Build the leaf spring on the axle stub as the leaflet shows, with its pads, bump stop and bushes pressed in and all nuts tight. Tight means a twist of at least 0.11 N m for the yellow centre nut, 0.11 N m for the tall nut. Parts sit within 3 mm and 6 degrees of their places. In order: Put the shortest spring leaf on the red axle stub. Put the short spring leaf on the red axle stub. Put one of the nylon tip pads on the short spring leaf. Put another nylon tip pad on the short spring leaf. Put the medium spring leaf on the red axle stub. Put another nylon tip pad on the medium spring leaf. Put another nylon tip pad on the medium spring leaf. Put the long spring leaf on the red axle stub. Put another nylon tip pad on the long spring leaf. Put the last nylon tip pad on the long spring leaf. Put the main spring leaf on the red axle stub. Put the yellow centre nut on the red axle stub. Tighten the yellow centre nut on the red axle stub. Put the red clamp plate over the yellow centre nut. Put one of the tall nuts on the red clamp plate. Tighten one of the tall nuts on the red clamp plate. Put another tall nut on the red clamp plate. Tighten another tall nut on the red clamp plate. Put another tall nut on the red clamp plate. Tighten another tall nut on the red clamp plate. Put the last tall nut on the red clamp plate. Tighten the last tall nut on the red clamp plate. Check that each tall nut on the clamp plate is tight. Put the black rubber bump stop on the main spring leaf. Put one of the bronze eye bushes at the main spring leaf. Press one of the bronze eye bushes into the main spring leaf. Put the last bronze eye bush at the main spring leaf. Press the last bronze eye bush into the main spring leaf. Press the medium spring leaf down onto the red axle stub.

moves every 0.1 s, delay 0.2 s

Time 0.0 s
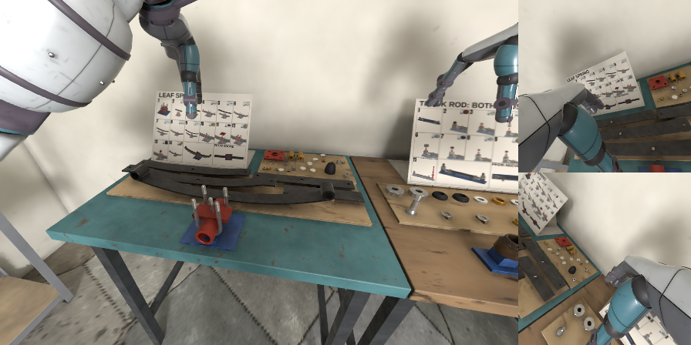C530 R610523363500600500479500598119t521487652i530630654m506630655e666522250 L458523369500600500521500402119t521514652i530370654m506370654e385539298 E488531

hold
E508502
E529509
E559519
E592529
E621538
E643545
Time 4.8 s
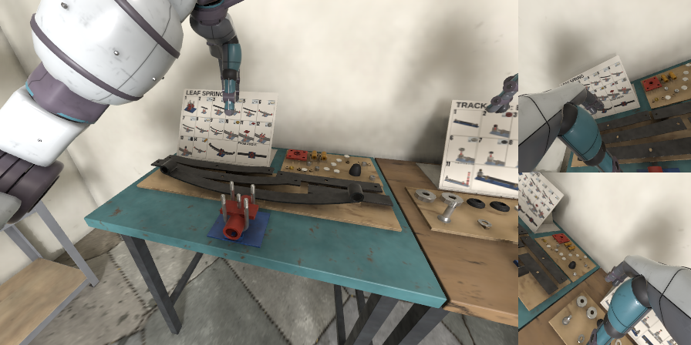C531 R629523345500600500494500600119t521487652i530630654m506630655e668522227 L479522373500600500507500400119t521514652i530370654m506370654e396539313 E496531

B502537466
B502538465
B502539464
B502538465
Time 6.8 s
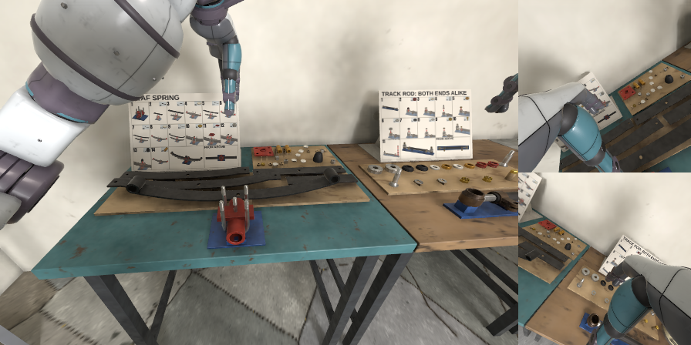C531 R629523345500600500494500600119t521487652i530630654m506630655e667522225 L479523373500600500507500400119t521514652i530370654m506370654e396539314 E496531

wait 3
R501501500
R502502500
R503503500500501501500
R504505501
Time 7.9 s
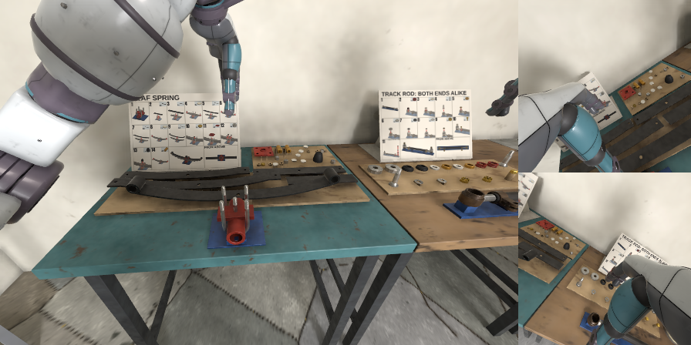C531 R630525345498600500496500600119t521487652i530630654m506630655e668525225 L479522373500600500507500400119t521514652i530370654m506370654e396539314 E496531

R506512503500503502500e501512500
R506514503499503502500
R505514504499503503500
R504516505499502503500
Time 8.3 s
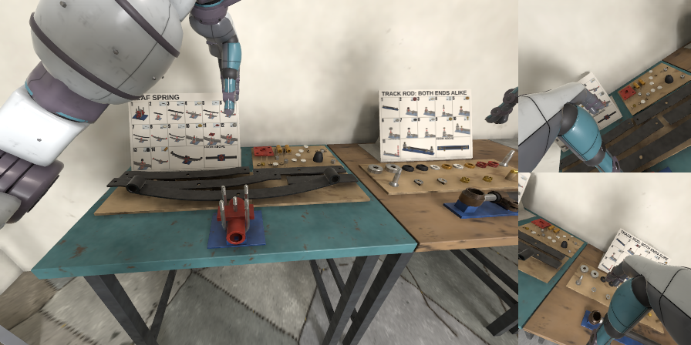C531 R633529346495600499499501600119t521487652i530630654m506630655e668529225 L479522373500600500507500400119t521514652i530370654m506370654e396538314 E496531

R503517506500502503500
R501518507500502503500e500520507
R499519509499502504500e499521510
R496518511499502503500e498520512
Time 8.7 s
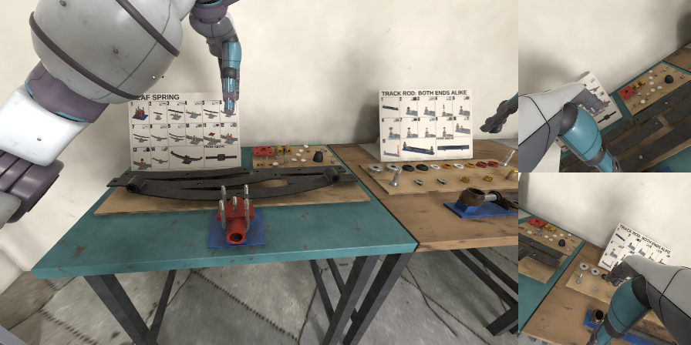C531 R634536348490599499503501600119t521487652i530630654m506630655e668535226 L479522373500600500507500400119t521514652i530370654m506370654e397538314 E496531

R493520512499502503500e497520514
R491519513499501503500e497519513
R489518515499501503500
R487517516499501503500e495517519
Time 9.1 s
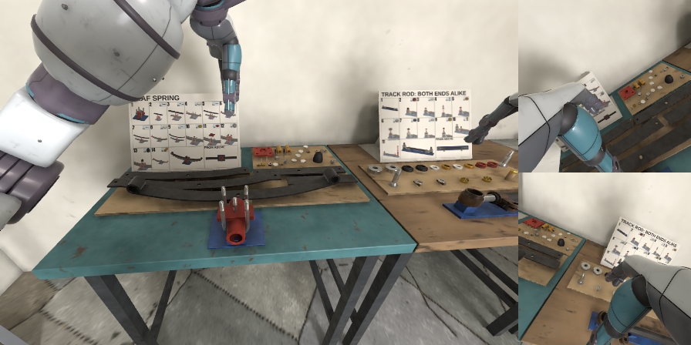C531 R632545352485599498505503600119t521487652i530630654m506630655e667545231 L479523373500600500507500400119t521514652i530370654m506370654e396539314 E496531

R483516517499500502500e494515520
R480515518499499502500e493514521
R477513519e492512522
R475512519500499501500e492511523
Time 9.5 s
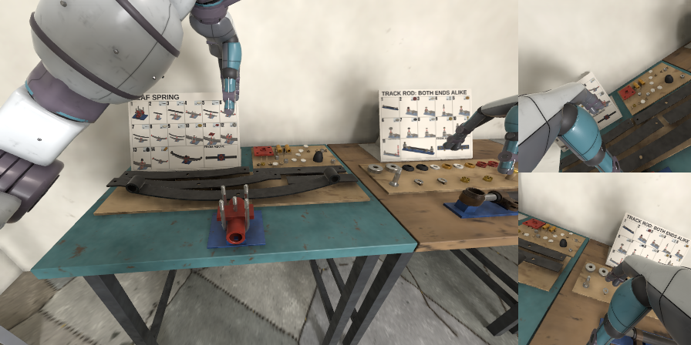C531 R626551359481598496505505600119t521487652i530630654m506630655e665552239 L479522373500600500507500400119t521514652i530370654m506370654e397539314 E496531

R473510520e491508525
R471508520500498500500e490506526
R470505520500498500500e489503526
R469503519500498499500e488502527
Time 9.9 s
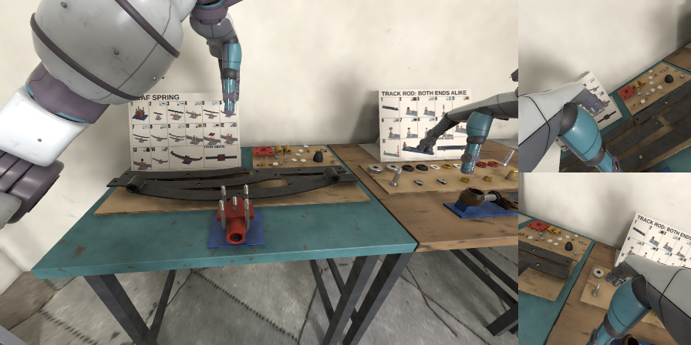C531 R615556367480598495504506600119t521487652i530630654m506630655e662556249 L479522373500600500507500400119t521514652i530370654m506370654e396538314 E496531

R468502519501498499500e488500527
R467500518501497498500e488498526
R467498517501497498500e488495526
R467496516501498498500e488493525
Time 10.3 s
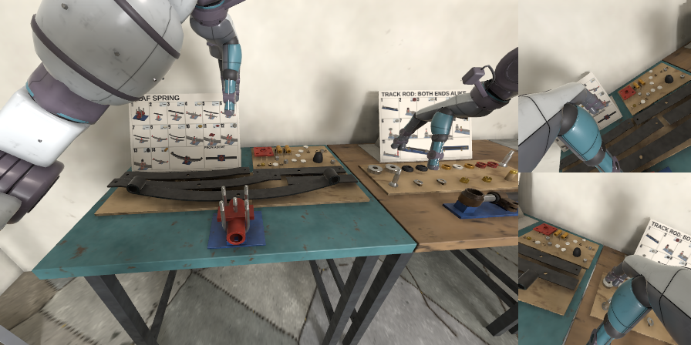C531 R602558376481598494501506600119t521487652i530630654m506630655e657558261 L479523373500600500507500400119t521514652i530370654m506370654e396539314 E496531

R469496515501498497500e488493523
R469494514502498497500e487491522
R470493512502498497500e488490521
R472493511502498496500e489489519
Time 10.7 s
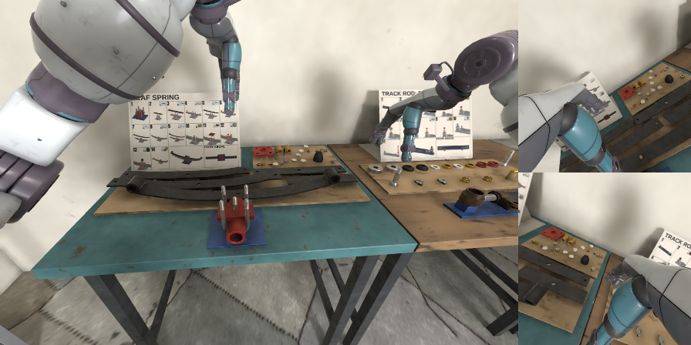C531 R588556382486599494497506600119t521487652i530630654m506630655e651555272 L479522373500600500507500400119t521514652i530370654m506370654e397539314 E496531

R474493510502498496500e488489519
R476491509502499496500e489488516
R478493508502499497500e490488515
R480493507502499497500
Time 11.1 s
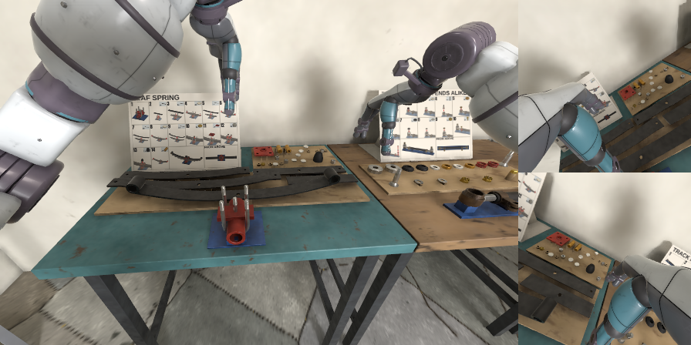C531 R577553387491600496495503600119t521487652i530630654m506630655e646551281 L479522373500600500507500400119t521514652i530370654m506370654e397539314 E496531

R483493506502499497500e491490512
R485493505501499497500
R486494504501499498500e494489508
R488496503501499498500
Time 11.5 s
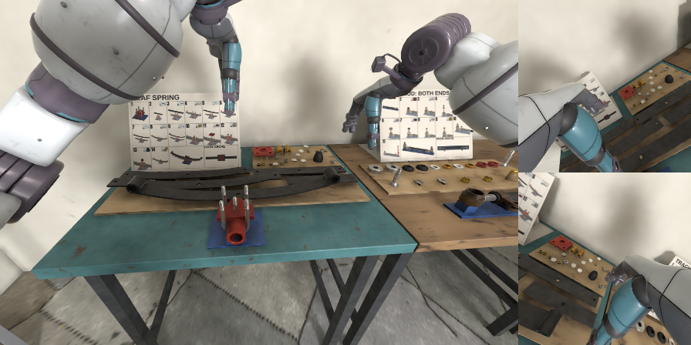C531 R569550390496600498494501600119t521487652i530630654m506630655e642546287 L479522373500600500507500400119t521514652i530370654m506370654e396539314 E496531

R492495503501499498500
R494497502e497494503
R495498502501500499500
hold
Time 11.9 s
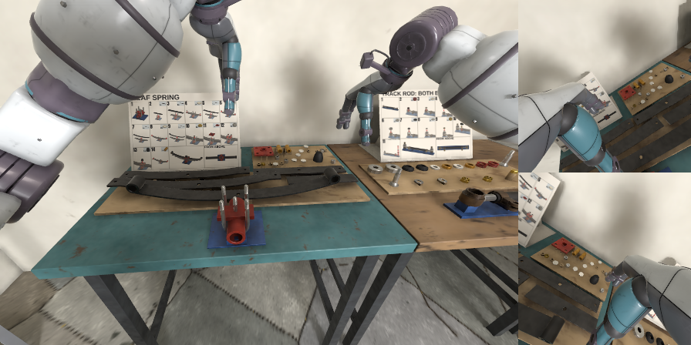C531 R565548392499600499492501600119t521487652i530630654m506630655e639543290 L479522373500600500507500400119t521514652i530370654m506370654e397538314 E496531

hold
hold
R500503500t500501500i500499500m500499500 L495502499500501500500e493499497
R500506500t500504501i500496501m500496500 L489504497500502500500e483498493
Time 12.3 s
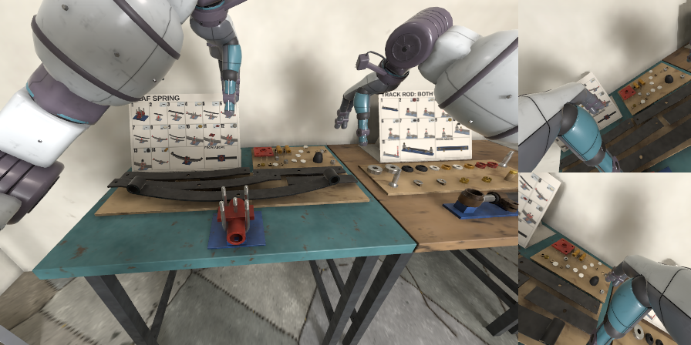C531 R564548392500600500492500600119t521487652i530630654m506630655e639542291 L479523373500600500507500400119t521514652i530370654m506370654e396539314 E496531

R500509501t500507501i500493501m500493500 L482505494500503500500e473496487
R500510501t500509501i500491501m500490500 L477507493500504500500e466493482
R500511501t500510500i500490500m500489500 L472510490500506500500e457491475
R499516501t500510500i500490500m500489500 L467515487500507499500e450491468
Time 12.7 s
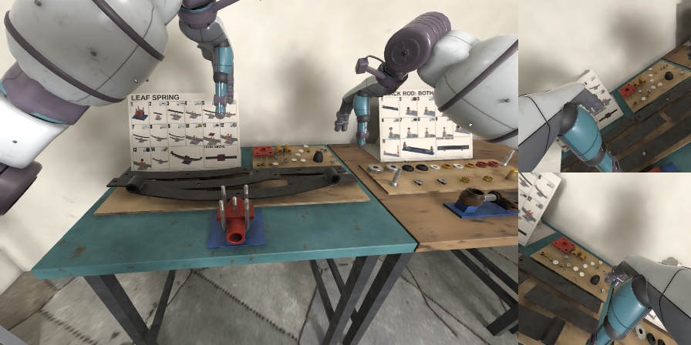C531 R564551392500600500492500600111t522492653i530623655m506625654e639543290 L474524371499600500503500400119t521514652i530370654m506370654e390538311 E496531

R499518502t500511500i500490500m500489500 L462517486500508499500e445490460
R500521501t500511500i500490500m500489500 L457519485499508499500e449500459
R501521501t500511500i500489500m500489500 L456520485499508499500
R501522501t500511500i500490500m500489500 L456520486499509499500
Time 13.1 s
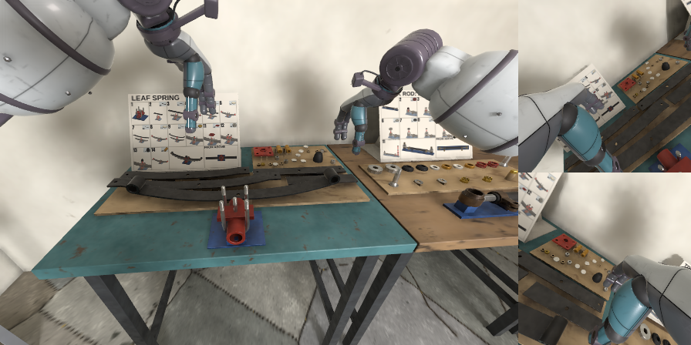C531 R564558393500600500492500600085t522505653i530610655m506611654e640546289 L459531366499600501493501400119t521514652i530370654m506370654e370534298 E496531

R501521503t500511500i500490500m500489500 L456519487499509499500
R501519503t500510500i500495500m500494500 L455518486500508499500e465514458
R501517502t500502500i500495500m500495500 L458516486500508500500
R500515500t500502500i500495500m500496500 L463513487499507500500e476514466
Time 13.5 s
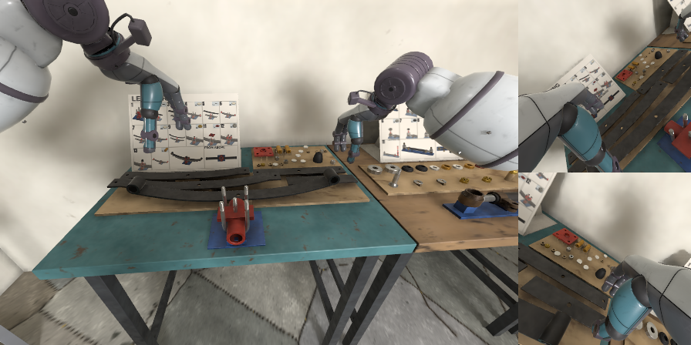C531 R564567394500600500492500600058t522519653i530597655m506597655e641549288 L441539360500600500480500402119t521514652i530370654m506370654e353540282 E496531

R500513501t500498500i500499500m500499500 L470511489499506500500
R501513501t500506499i500496499m500498499 L474511490499506500500
R501510501t500501500i500499500m500499500 L478510492500505500500
R500508500m500499500 L481508494500503500500
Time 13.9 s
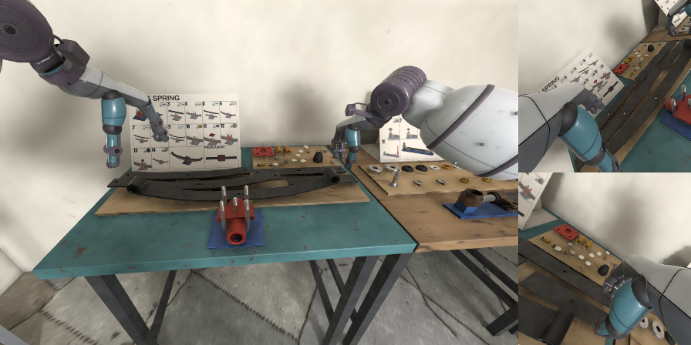C531 R564573394500600500492500600052t522521653i530594655m506593654e641552287 L426545355500600501470500405119t521514652i530370654m506370654e342546267 E496531

R500507501t500506500i500495500m500497500e501499499 L485506495500502500500
R500506501t500501500i501500500m500500501 L490504496499502500500
Ri500501500m500501500
R500501500m500501500
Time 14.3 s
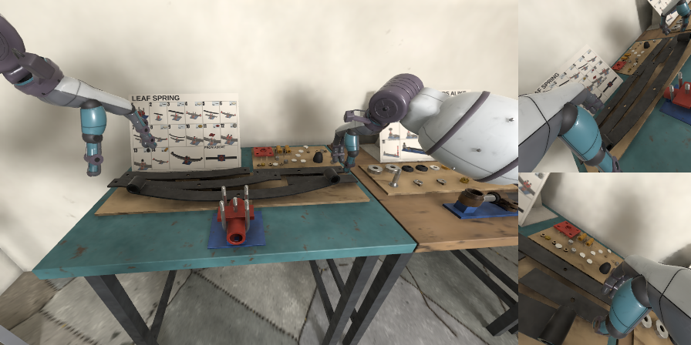C531 R564576395500600500492500600044t522525653i530590655m506591654e642553286 L419548353500600501465501406119t521514652i530370654m506370654e337547258 E496531

L500500500500500500500
hold
R500501500
R501506499
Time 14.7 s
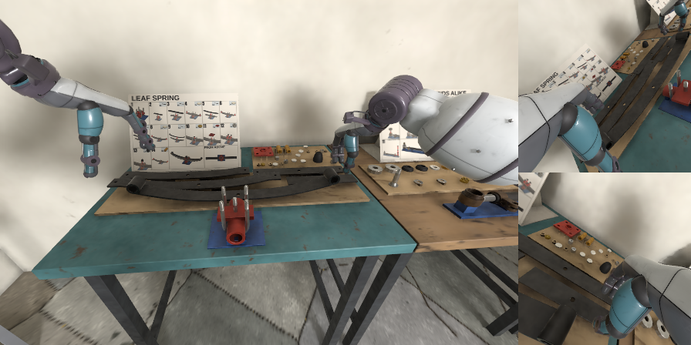C531 R564577395500600500492500600048t521524653i530592655m506592654e642552286 L418548352500600500465500406119t521514652i530370654m506370654e337547257 E496531

R501511499
R501515500
R500516501
R499516500
